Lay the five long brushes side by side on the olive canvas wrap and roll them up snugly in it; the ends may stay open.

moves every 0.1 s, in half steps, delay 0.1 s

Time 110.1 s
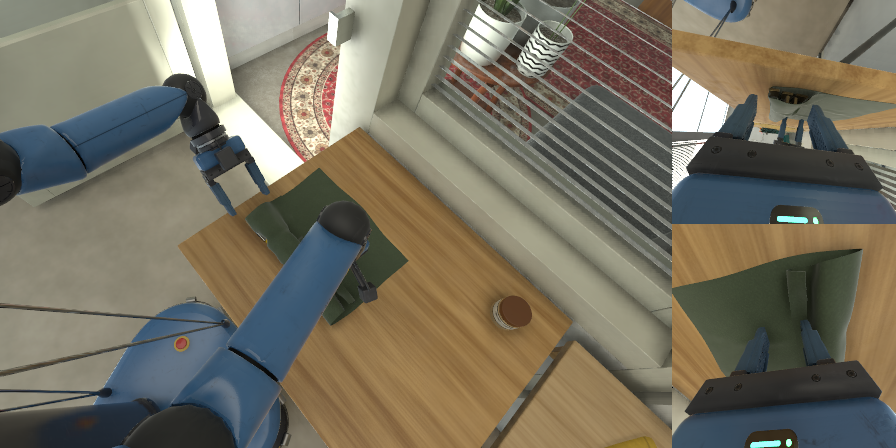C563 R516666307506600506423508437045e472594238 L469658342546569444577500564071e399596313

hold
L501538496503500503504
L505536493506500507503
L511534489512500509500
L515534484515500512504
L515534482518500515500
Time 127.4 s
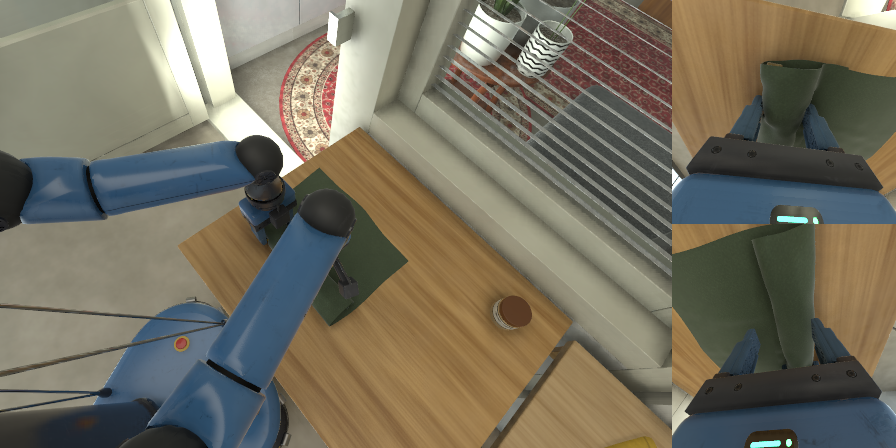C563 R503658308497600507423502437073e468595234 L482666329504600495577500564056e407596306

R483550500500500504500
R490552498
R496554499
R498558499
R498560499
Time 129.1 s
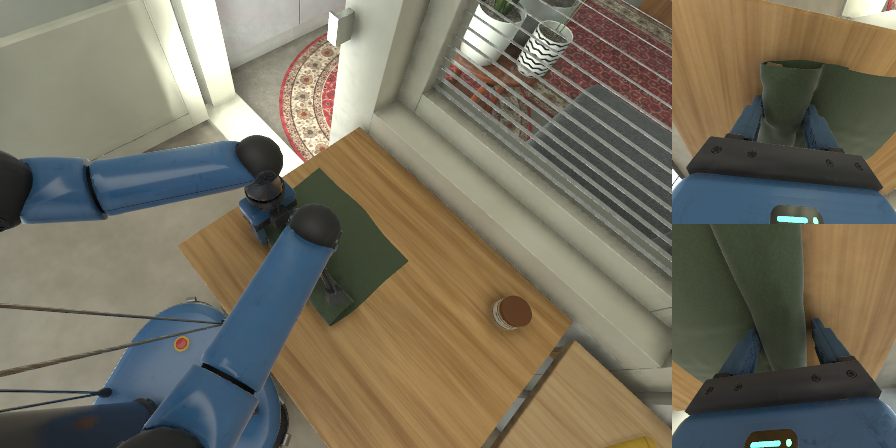C563 R499667307494600507423500437073e467596234 L482666329504600495577500564056e407596306

L500532500492500510500
L500530500489500513500
L502530501488500515500
L500532500489498513500
L498534499491500512500
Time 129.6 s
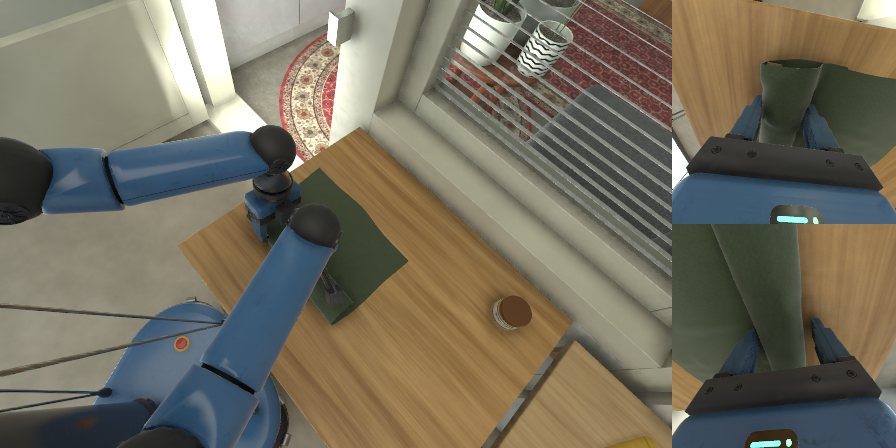C563 R499667307494600507423500437073e467596234 L483664330495599487577513563056e413594309

L500534500494500509500
L500536500497500503500
hold
L498540499
hold
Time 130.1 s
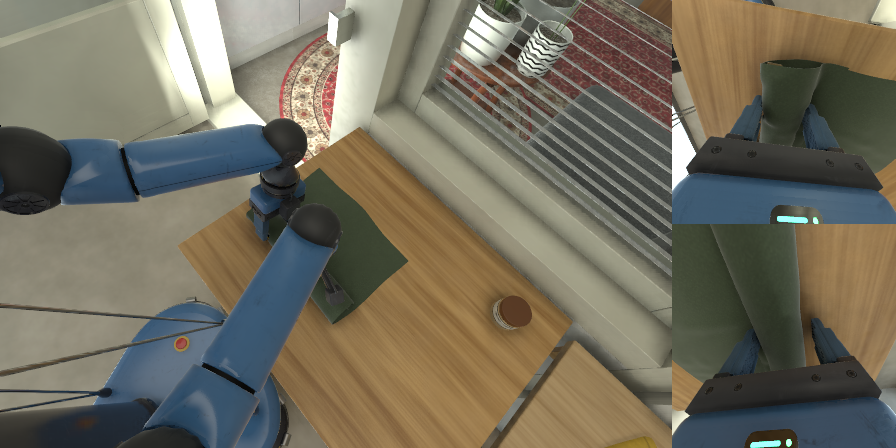C563 R499667307494600507423500437073e467596234 L483664330489598482575520562056e417593311

hold
hold
hold
hold
hold
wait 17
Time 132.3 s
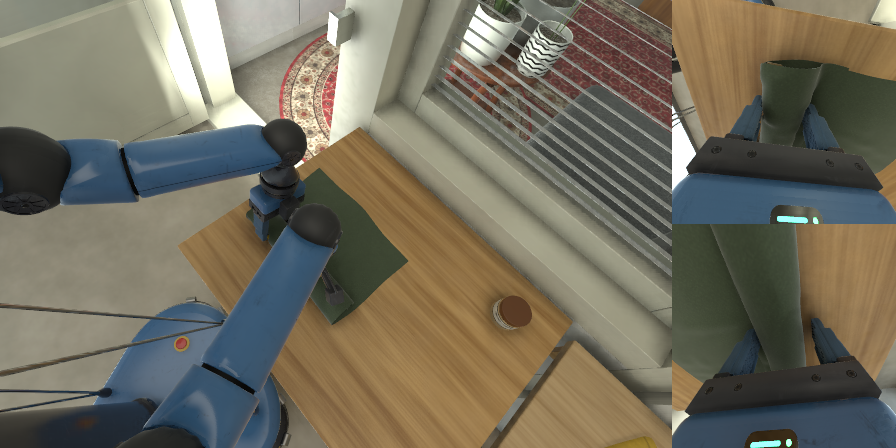C563 R499667307494600507423500437073e467596234 L483664330489598482575520562056e417593311

hold
hold
hold
hold
hold
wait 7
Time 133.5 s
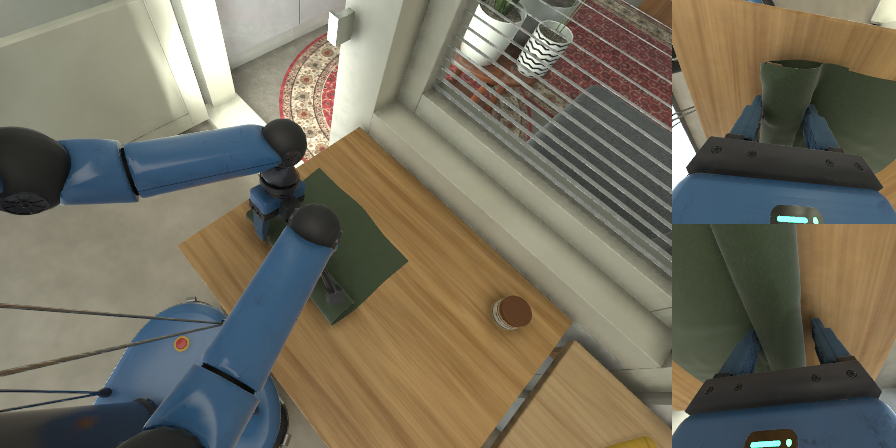C563 R499667307494600507423500437073e467596234 L483664330489598482575520562056e417593311

hold
hold
hold
hold
hold
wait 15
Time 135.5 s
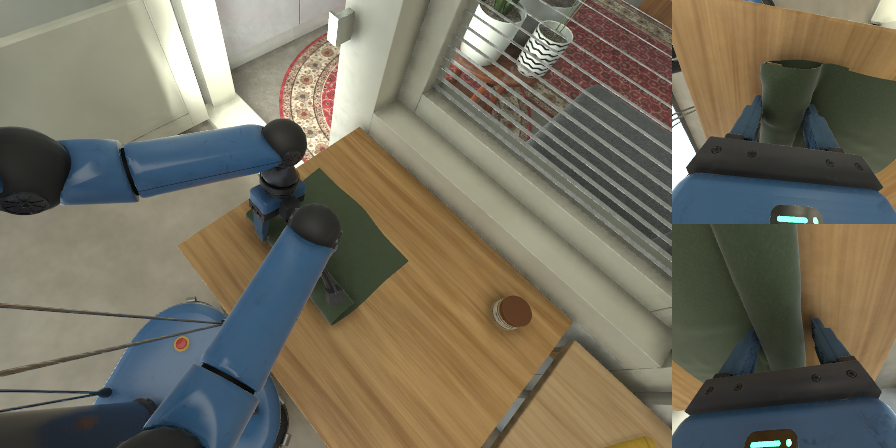C563 R499667307494600507423500437073e467596234 L483664330489598482575520562056e417593311

hold
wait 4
R499538502501500498500 L500538500499500502500
R499536502501500496500 L498538499497500503500
R499534502505500493500 L497536497496500505500
R498532499508500490500 L495534496495500507500
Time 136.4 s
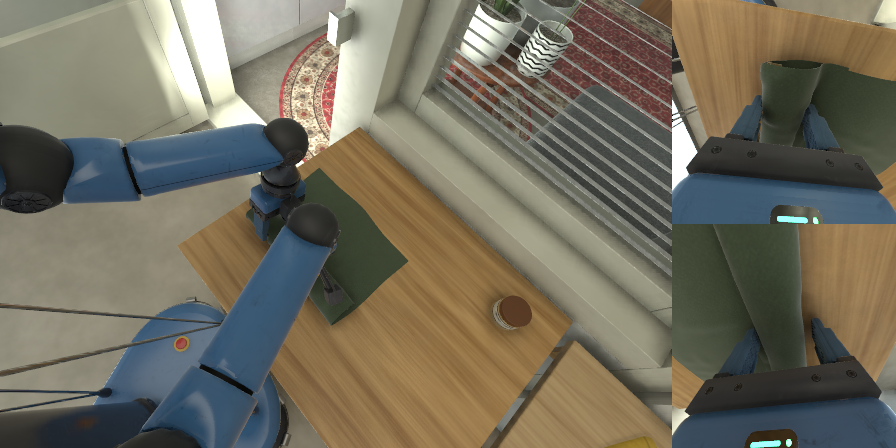C563 R499667308496600508423502437073e467596234 L482664329487597480575523562056e418593311

R495532496511500487500 L496532494493500508500
R496530494512500485500 L494532493490500509500
R496532494513500484500 L491532494489500511500
R495532496515500484500 L491532494490500513500
R495534496515500484500 L492532493490500513500
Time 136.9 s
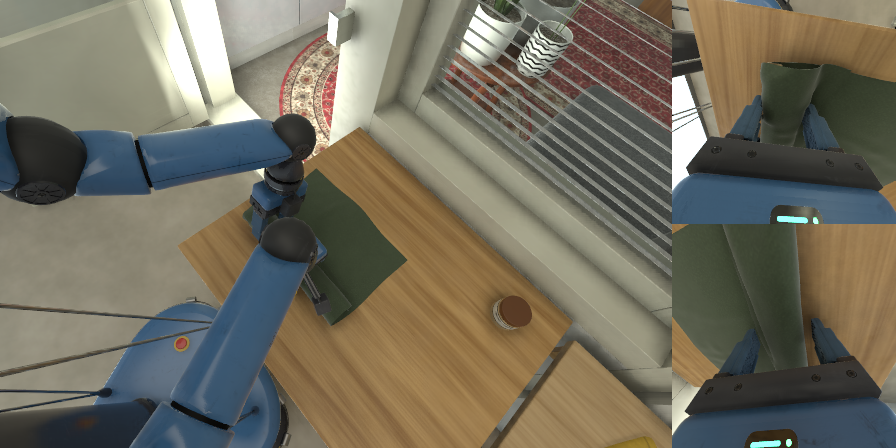C563 R498664307509598519424519438073e462597225 L481662328478594473572534560056e422591313

R495534496513500484497 L491534490489500513500
R495534496513500484500 L490534492489500513500
R494534498515500484500 L490532494489500513500
R493536495515500482500 L490532492489500513500
R493534497514500482497 L490534492489500513500
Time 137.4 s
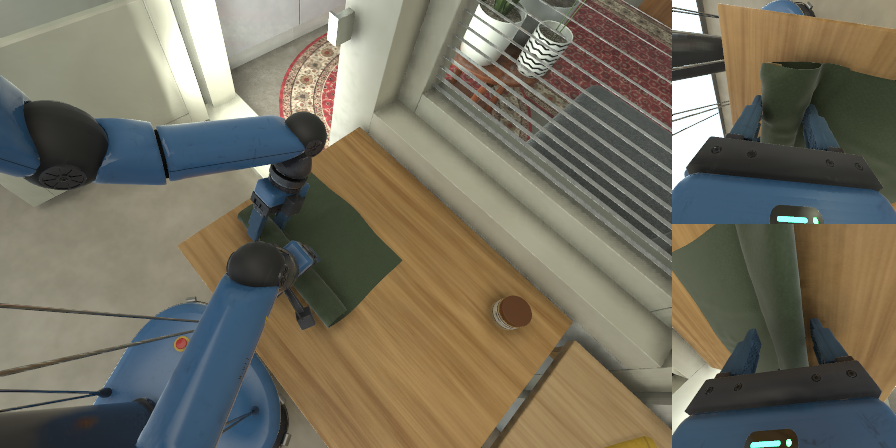C563 R496663306524592532429539442070e458598214 L478660326467587464567549556056e428588316

R495536496513500484500 L490534492489500513500
R495536496513500484497 L491532490489500513500
R493538495513500484500 L489532489489500513500
R493538495514500486497 L488534491489500511500
R493540495514500486500 L487536490491500512500
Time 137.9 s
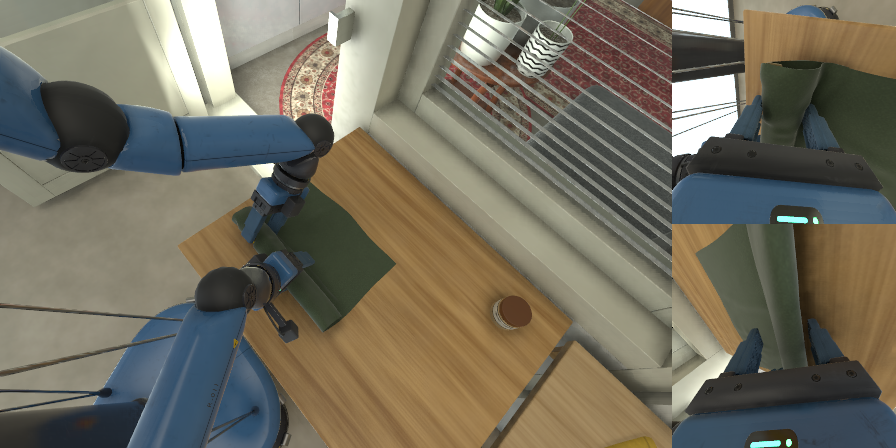C563 R495662305538582542436556448061e457597206 L476659323457578455560562550056e434584320

R495538496512500485497 L488534491491500512500
R496540494510500487500 L490534492492500510500
R496540494508500490497 L491534494493500508500
R496540499505500493500 L493538495
R498538499504500495497 L497538497497500503500
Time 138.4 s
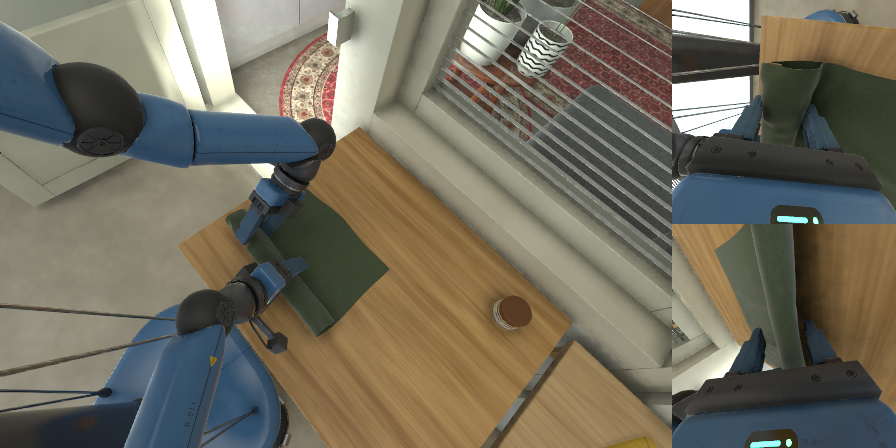C563 R493662304547573550443568454055e457596201 L473658322450570450554571545056e440580322

hold
R498540499500500500497
L500540500
R500540500500500500497
hold
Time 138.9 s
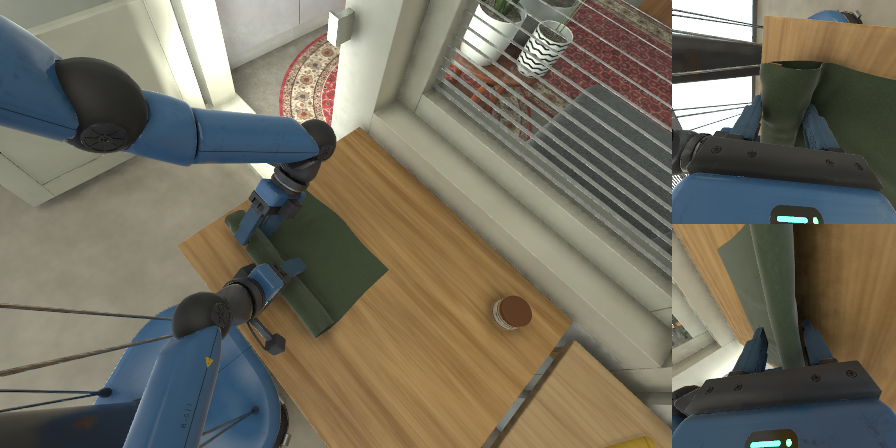C563 R493662304548572551444569454046e457596200 L472658321449569449553572544056e441579323

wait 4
R500538500500500500503
hold
hold
hold
R500540500500500500497
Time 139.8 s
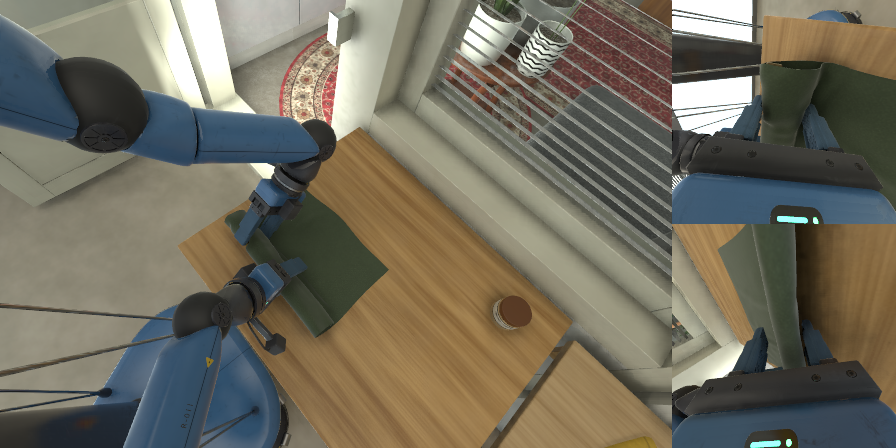C563 R493662304548572551444569455049e457596200 L472658321449569449554572544056e441579323

hold
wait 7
R498540499500500500503
hold
hold
hold
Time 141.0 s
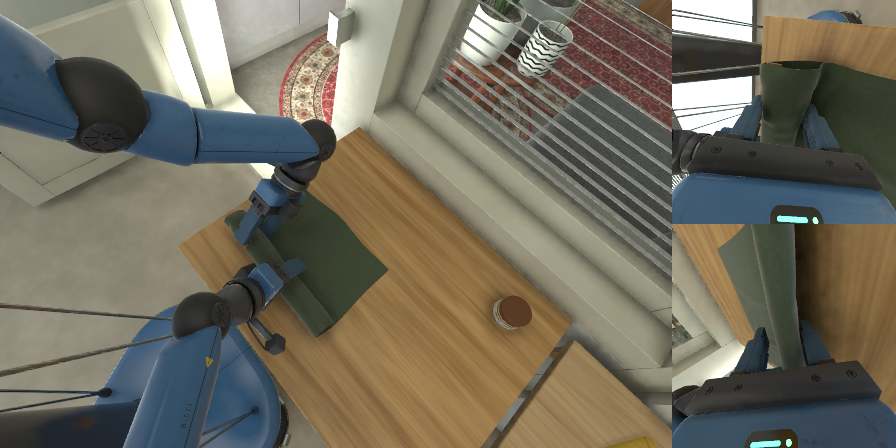C563 R493662304548572551444569454046e457596200 L472658321449569449554572544056e441579323

R501540498500500500497
hold
R500538500
R500538500500500500497
hold
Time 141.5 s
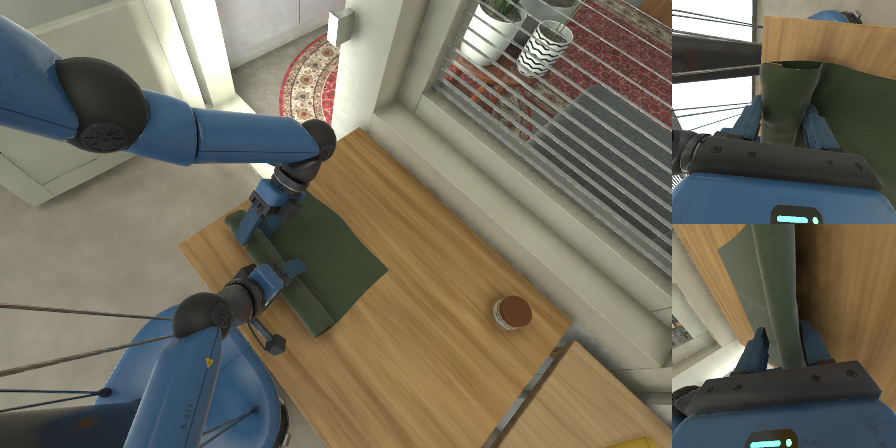C563 R493662304548572551444569454044e457596200 L472658321449569449554572544056e441579323

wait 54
R501542503500500500503
R504544506500500500497
R504546506
R505546504
R503546503500500500497
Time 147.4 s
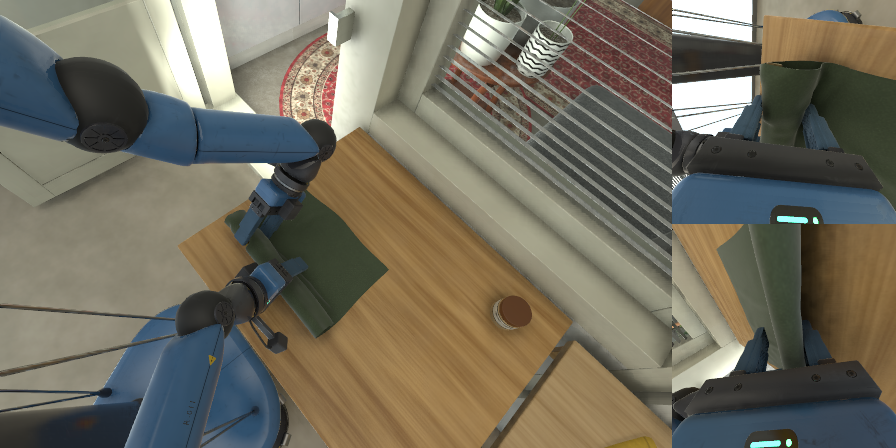C563 R494663304548572551444569454047e457596201 L473658321449569449554572544056e441579323

R503546503500500500497
R503544503500500500497
R503546503
hold
hold
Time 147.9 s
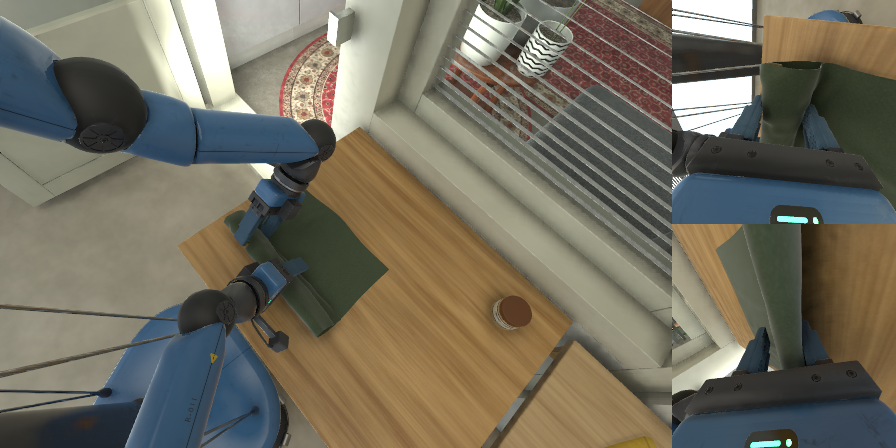C563 R494663305548572550444569454042e457596202 L472658321449570449554572545056e441579323

R502544505502500501497
hold
R502542505503498499497
hold
R501540503500500500497
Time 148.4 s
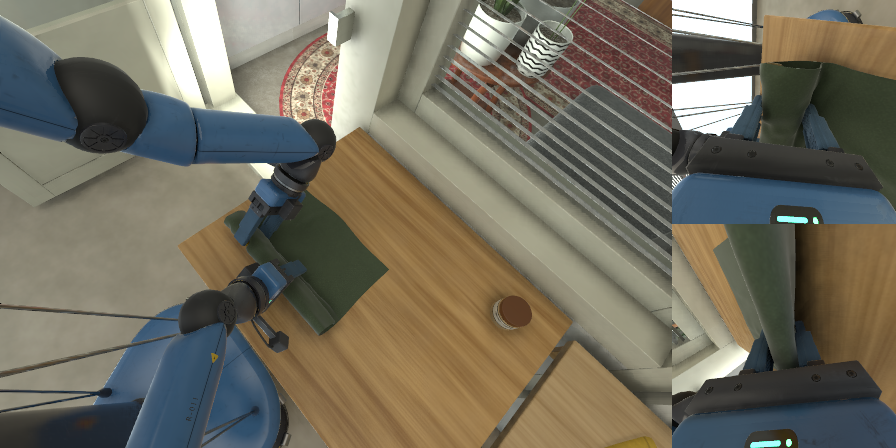C563 R494664305548572551444569454032e457596202 L472658321449570449554572545056e441579323

hold
R500540500500500500497 L500540500500500500500
hold
hold
hold
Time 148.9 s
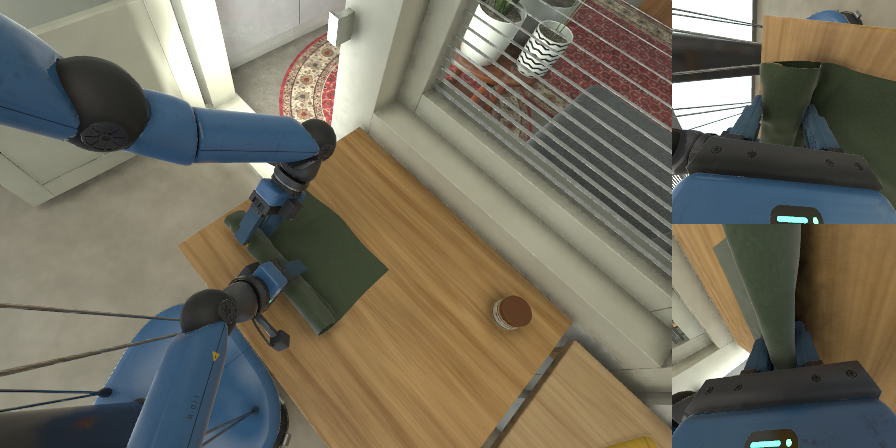C563 R494664305548572550444569454030e457597203 L473658321449569449553572545056e441579323

hold
hold
hold
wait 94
L498538499500500500512
L498536499500500500522
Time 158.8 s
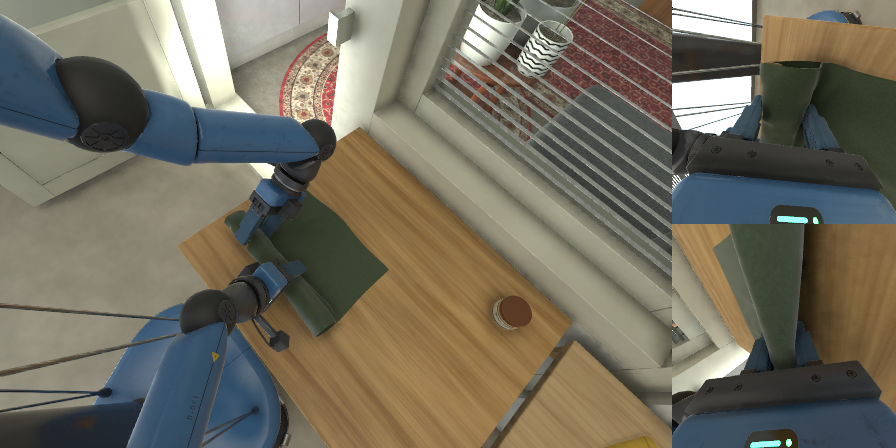C563 R494664305548572550444569454030e457596203 L473658321449570449553572545056e441579323

hold
L500538500498500499521
L501538503499500497500
R500540500499500504500 L500536504500498494500
R501540498494500509500 L500534506503494488500
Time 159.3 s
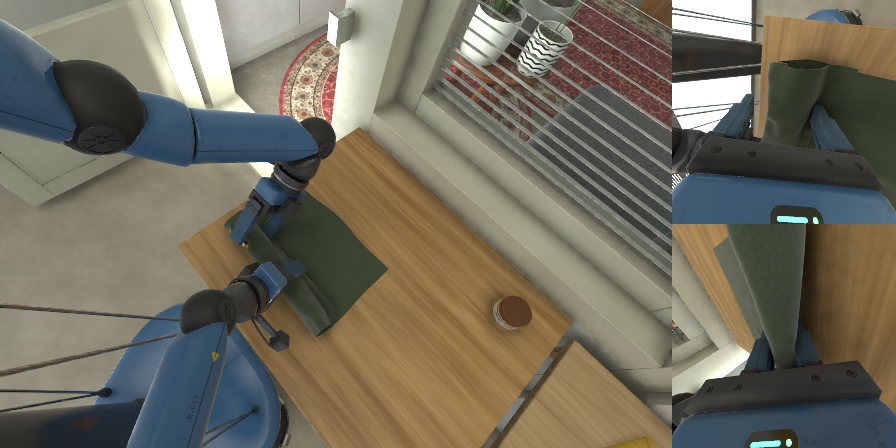C563 R494664305547572550444569454029e457596203 L473657322450570449554571545080e440580323

R499540497492500510500 L499530508502492484500
R494540498489500513500 L497530512502490477500
R494540498487500516500 L496530516504488474500
R495542496486500518500 L493528517503488471500
R495542496486500518500 L493528517501488470500
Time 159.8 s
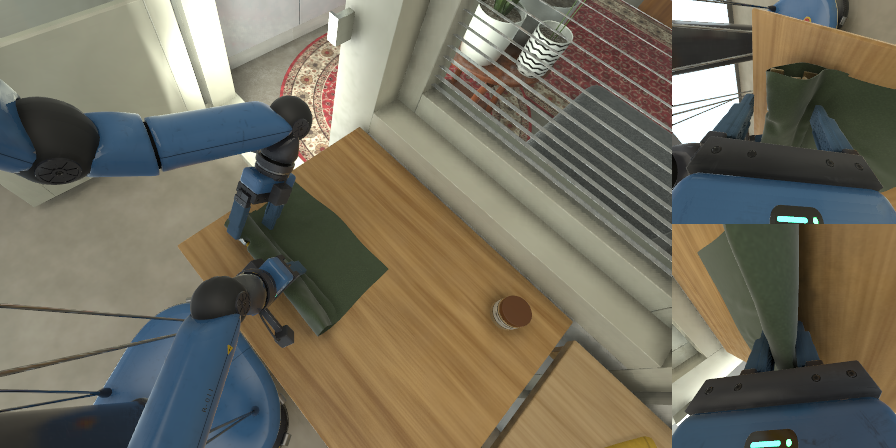C563 R494665304538582543436556448029e457597205 L472655325470580448563558552080e424589319

R494540498485500518500 L490532515501490470500
R495540496485500518500 L486534514504492469500
R495542496485500518500 L485534516502492468500
R494542493485500518500 L485534518502492468500
R493542495486500520500 L485536518502492468500
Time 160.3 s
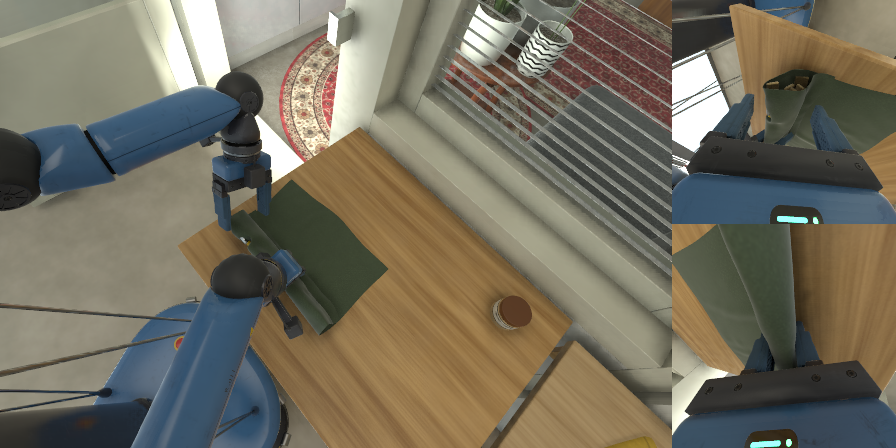C563 R492665303523593530428537441029e457597211 L469652330500585448572537559080e407595313

R495542496486500520500 L485538516500494468500
R497540497485500518500 L485538516499494470500
R496542494485500518500 L485540516499496470500
R495542496485500518500 L486542514499496470500
R495542496485500518500 L487544512498498471500
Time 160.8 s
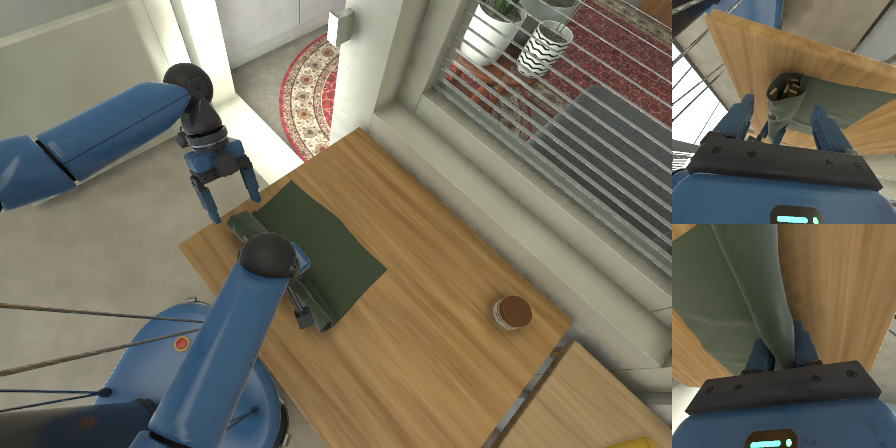C563 R491666302506598517424515437028e460598218 L464652334528581448576514563080e396597306

R493544495487500516500 L488544508499498476500
R496546494490500513497 L491542507499498480500
R496546494492500510500 L494542504499500487500
L496542500498500493500
hold
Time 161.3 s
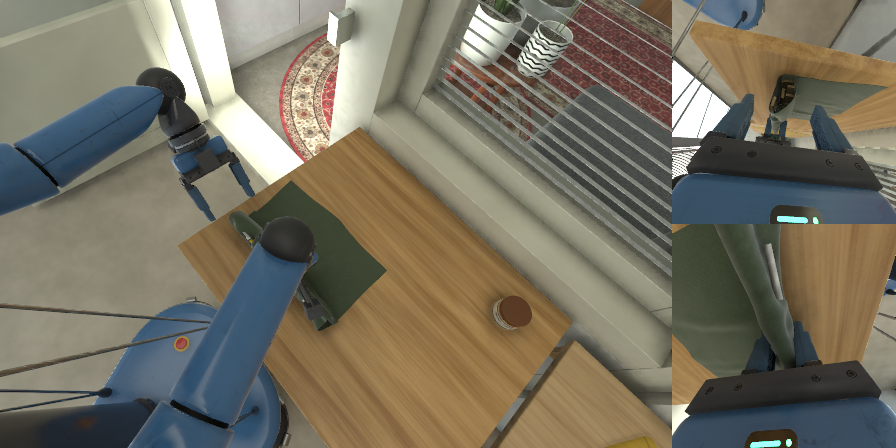C563 R491665302496600508423502436028e462597225 L461653336543573447577501564080e392597303

R498546495499502504500
hold
hold
hold
hold
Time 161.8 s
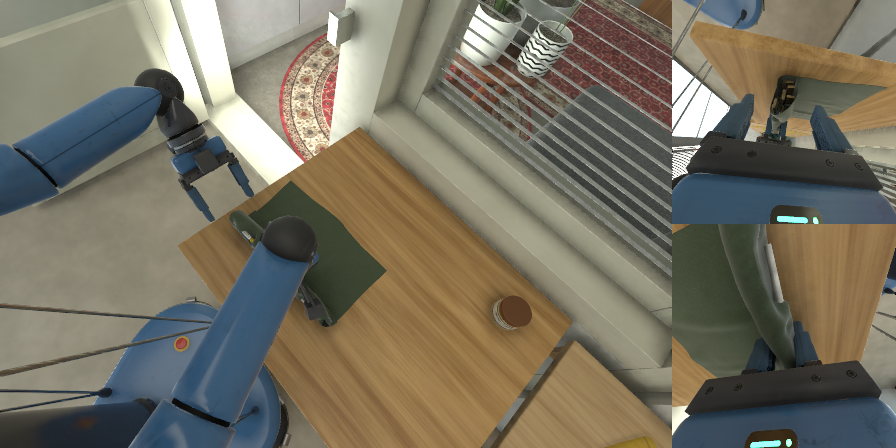C563 R491665302495600508423501437028e463597225 L461653336544573447577501564080e392598302

hold
hold
hold
hold
hold
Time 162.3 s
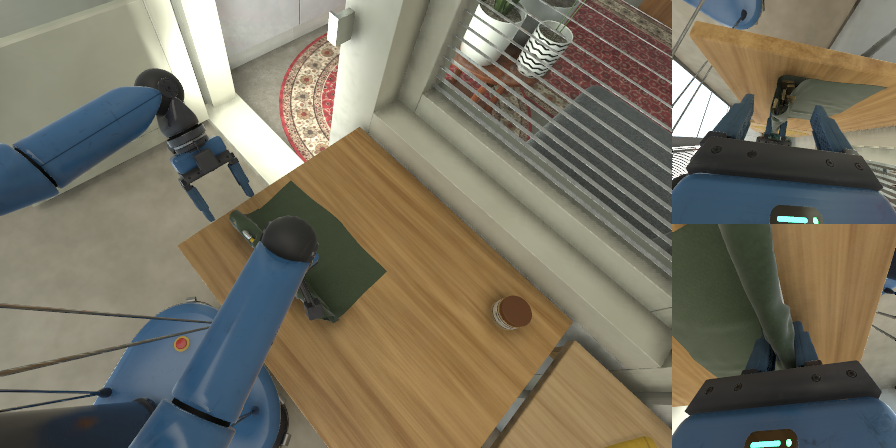C563 R491665302495600508423501437028e463597225 L461653336543573447577501564080e392598302

hold
hold
hold
hold
hold
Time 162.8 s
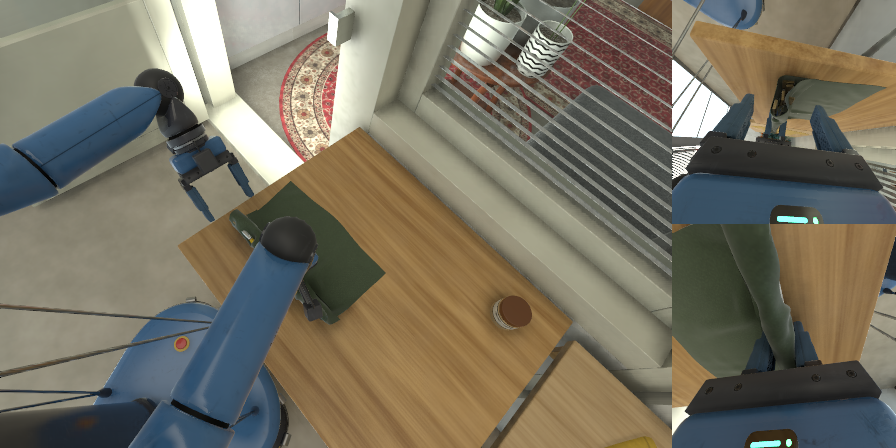C563 R490665301495600507422501437028e463597225 L461653336543573447577501564080e392598302

hold
hold
hold
R500548500499500502508
hold
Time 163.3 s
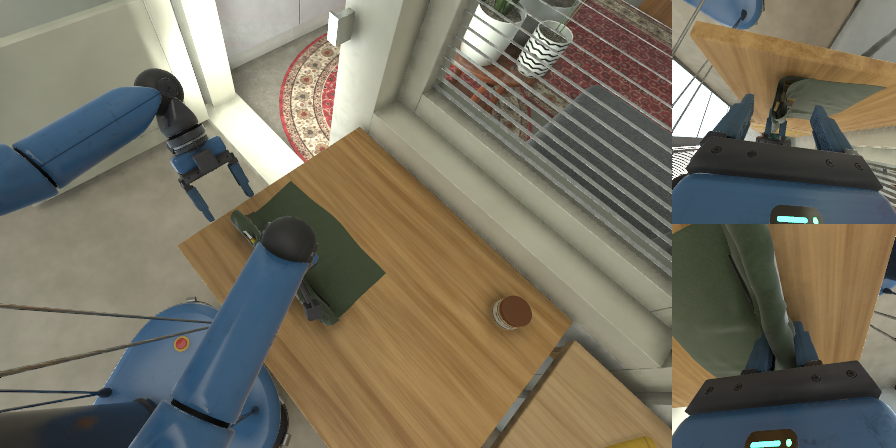C563 R490665301495600507422500437028e463597225 L461653336543573447577501564080e392598302

hold
hold
hold
hold
hold
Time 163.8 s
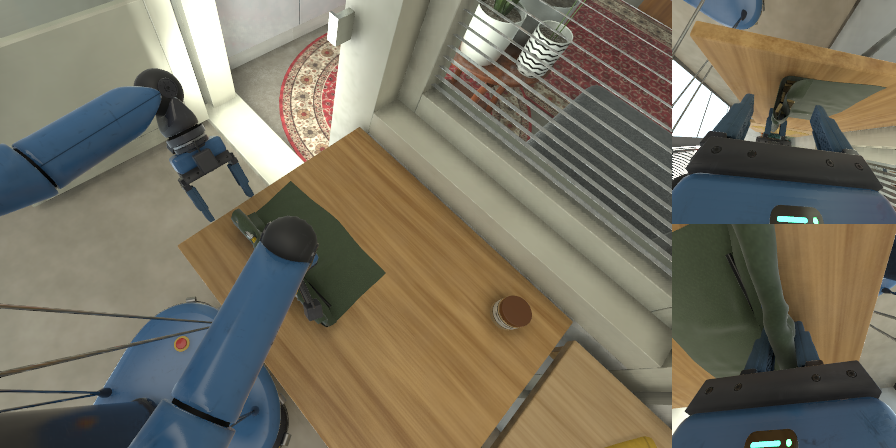C563 R490665301494600507423500437029e463597226 L461653336543573447577501564080e392598302

hold
hold
R501546498
hold
hold
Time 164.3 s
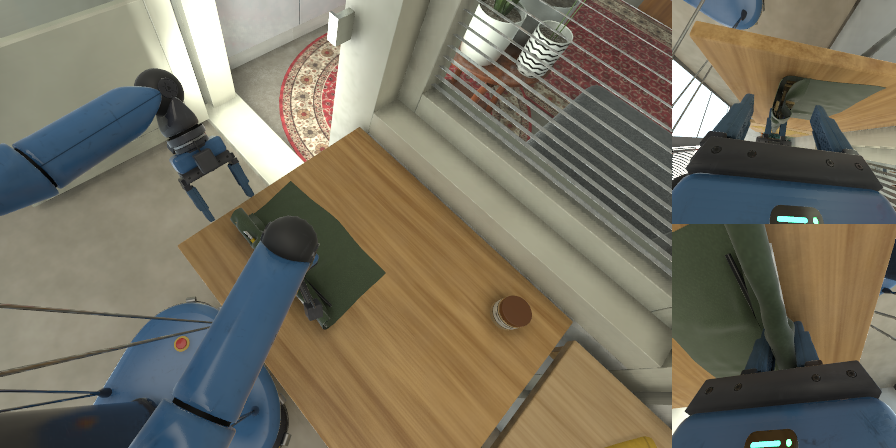C563 R490665301494600507423500437028e463597226 L461653336543573447577501564080e392598302

hold
hold
hold
hold
hold
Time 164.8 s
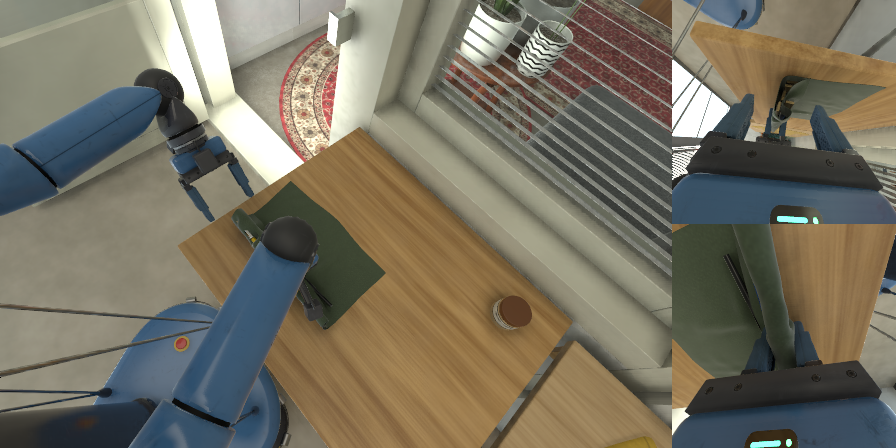C563 R490665301494600507423500437028e463597225 L461653336543573447577501564080e392598302

hold
hold
hold
hold
hold
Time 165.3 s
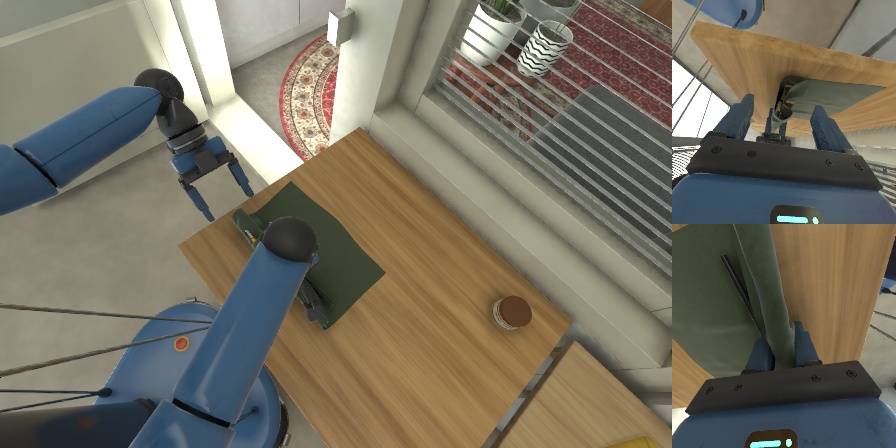C563 R490665301494600507422500437029e463597225 L461653336543573447577501564080e392598302

hold
hold
hold
hold
hold
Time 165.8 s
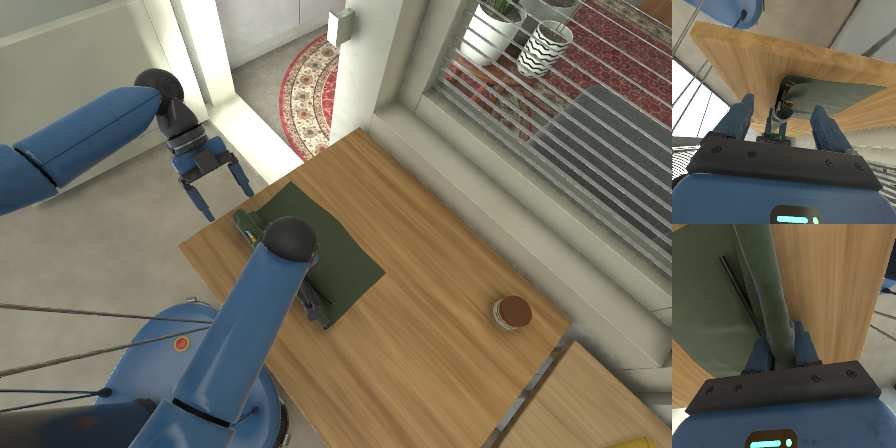C563 R490666301494600507422500437028e463597225 L461653336543573447577501564080e392598302

hold
hold
hold
hold
hold
hold
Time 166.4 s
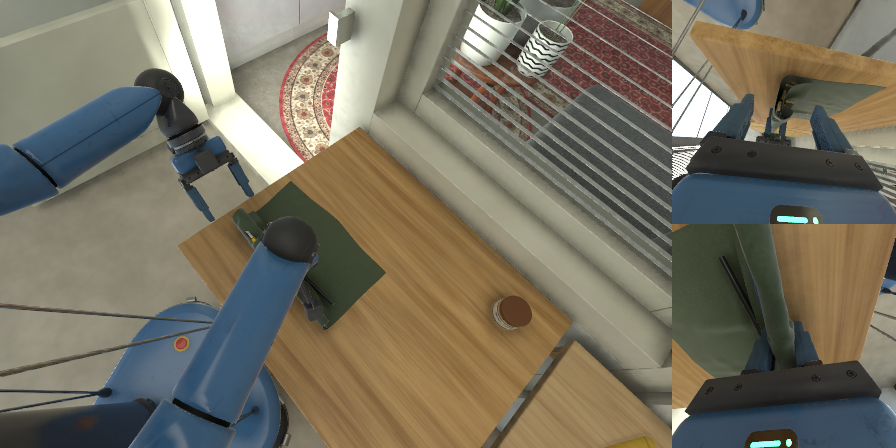C563 R490666301494600507422500437028e463597225 L461653336543573447577501564080e392598302

hold
hold
hold
hold
hold
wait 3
